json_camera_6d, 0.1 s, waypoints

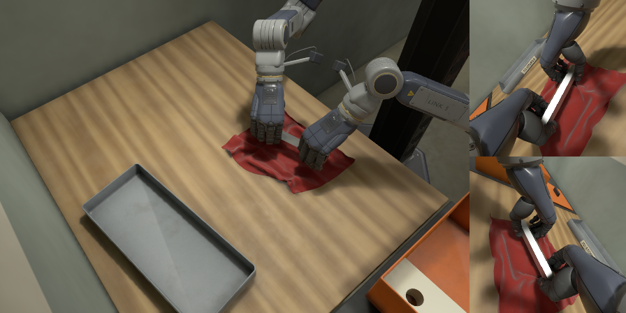R 97 -55 925, 5 58 81, -7 81 -58, 11, tips 21 35 123, 20 65 126, 5 57 123, -13 56 122, -27 58 110. L 189 -4 882, 5 58 81, 92 -35 19, 10, tips 20 -36 122, 20 -64 125, 4 -57 123, -12 -59 121, -28 -61 110. Base. Camera 1574, -5 -58 -81
{"right": {"position": [0.097, -0.055, 0.925], "rotation": [0.996, 0.025, -0.080, -0.067, 0.814, -0.577], "gripper": 0.011, "thumb": [0.021, 0.035, 0.123], "index": [0.020, 0.065, 0.126], "middle": [0.005, 0.057, 0.123], "ring": [-0.013, 0.056, 0.122], "little": [-0.027, 0.058, 0.110]}, "left": {"position": [0.189, -0.004, 0.882], "rotation": [-0.392, -0.736, 0.553, 0.919, -0.346, 0.191], "gripper": 0.010, "thumb": [0.020, -0.036, 0.122], "index": [0.020, -0.064, 0.125], "middle": [0.004, -0.057, 0.123], "ring": [-0.012, -0.059, 0.121], "little": [-0.028, -0.061, 0.110]}, "base": [0.000, 0.000, 0.000]}

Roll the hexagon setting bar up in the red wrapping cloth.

{"right": {"position": [0.098, -0.056, 0.922], "rotation": [0.997, 0.018, -0.073, -0.057, 0.815, -0.577], "gripper": 0.000, "thumb": [0.018, 0.051, 0.118], "index": [0.020, 0.048, 0.121], "middle": [0.005, 0.056, 0.123], "ring": [-0.013, 0.057, 0.122], "little": [-0.027, 0.058, 0.110]}, "left": {"position": [0.189, -0.006, 0.879], "rotation": [-0.384, -0.738, 0.555, 0.922, -0.339, 0.186], "gripper": 0.000, "thumb": [0.017, -0.054, 0.115], "index": [0.020, -0.049, 0.121], "middle": [0.004, -0.057, 0.122], "ring": [-0.013, -0.059, 0.122], "little": [-0.028, -0.062, 0.110]}, "base": [0.000, 0.000, 0.000]}
